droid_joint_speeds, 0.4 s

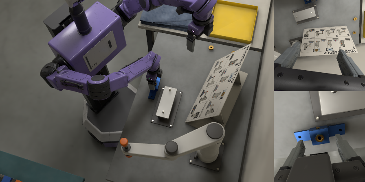R joints 111 -10 65 93 -48 -74 87, 349 131 887, 0 0 -100, 44 -90 0, 80. L joints 144 1 17 27 60 -162 79, 546 215 1339, 0 0 -100, 0 100 0, 94. Torso joints 734. Base. Camera 950 -423 2361, -38 27 -89, 73 68 -10

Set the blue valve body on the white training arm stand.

[-0.08, -0.04, -0.08, -0.03, -0.09, 0.09, -0.02, 0.15, 0.00, 0.00, 0.00, 0.00, 0.00, 0.00, 0.00, 0.00, 0.000, 0.000, 0.000, 0.000]
